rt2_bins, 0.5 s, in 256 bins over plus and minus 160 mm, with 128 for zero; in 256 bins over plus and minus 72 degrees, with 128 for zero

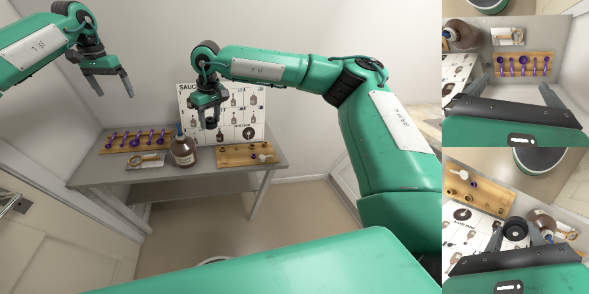R 579 -54 221, 0 0 -100, -52 86 0, 53. L 720 277 293, 0 0 -100, 26 97 0, 110. Camera 136 -14 548, 68 -12 -72, -18 -98 0

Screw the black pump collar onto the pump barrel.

0 140 186 154 127 128 145 142 128 128 128 128 128 128 0
